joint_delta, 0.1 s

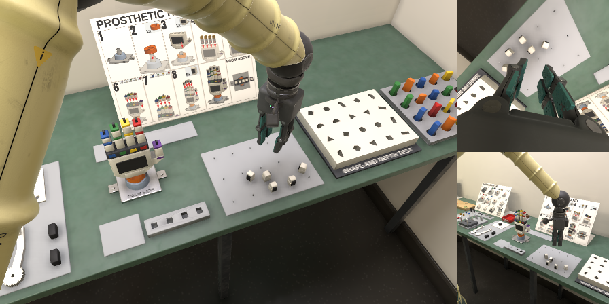R joints 134 17 -31 87 15 -47 -6, 715 -645 129, -1 0 -100, 62 78 0, 31. Torso joints 606. Base. Camera 185 -496 751, 62 -5 -78, -6 -100 2

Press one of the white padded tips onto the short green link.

R476555513451469501431500 B500500500
